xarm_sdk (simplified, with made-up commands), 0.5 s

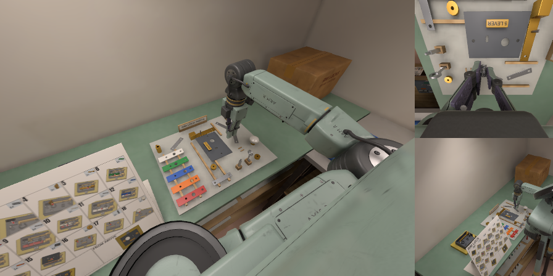R 557 -342 100, 0 0 -100, 100 0 0, 11. Base. Head -30 48. Camera 224 -40 546, 58 -34 -74, -50 -87 0
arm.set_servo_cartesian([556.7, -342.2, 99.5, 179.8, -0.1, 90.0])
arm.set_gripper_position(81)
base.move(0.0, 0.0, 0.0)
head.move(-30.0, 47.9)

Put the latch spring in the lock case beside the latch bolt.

arm.set_servo_cartesian([604.5, -251.5, 110.4, 179.7, -0.2, 90.0])
arm.set_gripper_position(61)
base.move(-0.1, 0.0, 0.0)
